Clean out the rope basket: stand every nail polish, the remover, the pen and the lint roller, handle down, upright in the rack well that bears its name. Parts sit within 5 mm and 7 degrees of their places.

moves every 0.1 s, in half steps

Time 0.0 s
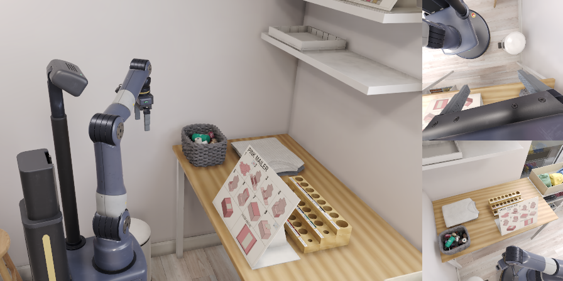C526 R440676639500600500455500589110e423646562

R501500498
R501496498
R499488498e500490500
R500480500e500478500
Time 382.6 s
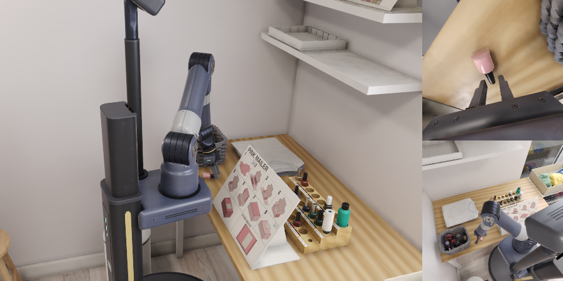C526 R521755678532595496512500599028e497617661

R499478498
R499470498
R498466499501500502500
R498468499501500504504
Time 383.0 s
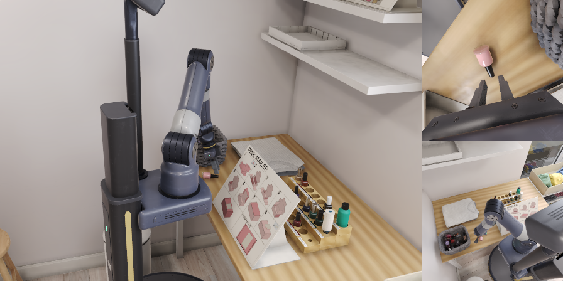C526 R520749678531595496512500599028e496613656

R499476498500500508500
R499486498501500512500
R501494498502500514500
R502496499502500514500
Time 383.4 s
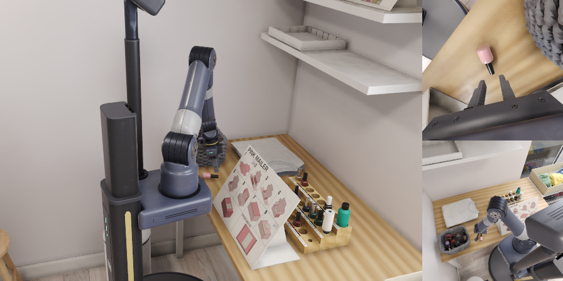C526 R520746677522597497512500599032e498609652

R502498499502500514500
R499500498502500516503
R501498498502500516500
R501498498502500514497
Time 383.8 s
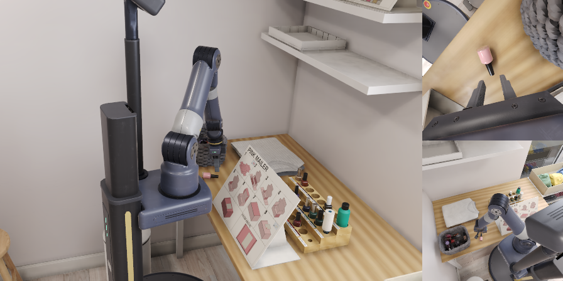C526 R520746678511599499512500599033e502609650

R501498498502500514500
R501500498502500516500
R501498498503498518500
R501498498501500518500
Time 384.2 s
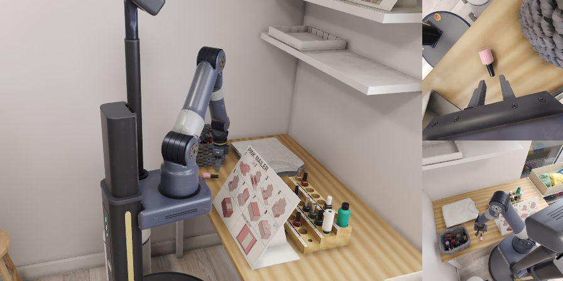C526 R521746678501600500511500599032e507609648

R501500496500500521500
R502502491498500523503
R502502491499500525500
R500502492500502529500
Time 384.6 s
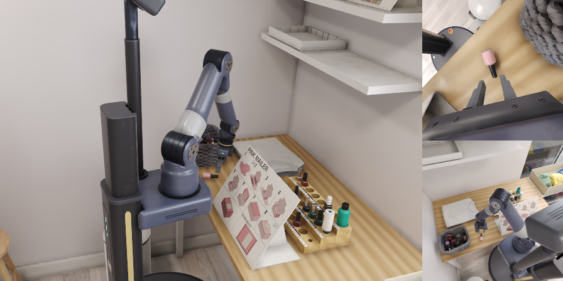C526 R521746676481598499511503599035e513611648

R500502494501502531500
R499502496502500530500
R500502500503500532500
R501500502505500534504
